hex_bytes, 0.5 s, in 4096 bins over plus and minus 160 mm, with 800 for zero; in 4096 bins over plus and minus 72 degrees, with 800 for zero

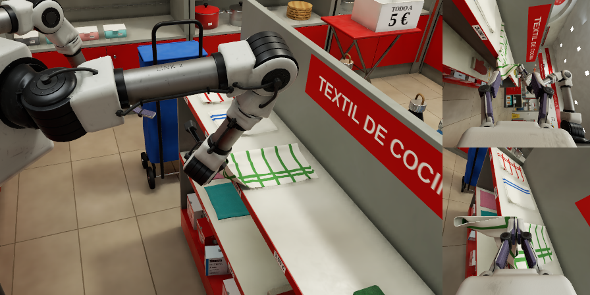R 16 678 951, 20 35 92, 77 -63 7, 2. L -208 676 1155, 94 5 -35, 0 -99 -15, 60. Camera 1686, 2 59 81, 100 -3 0

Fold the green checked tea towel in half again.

6D4BDFA4D8337AFA3BFFF8008008008008008005FF
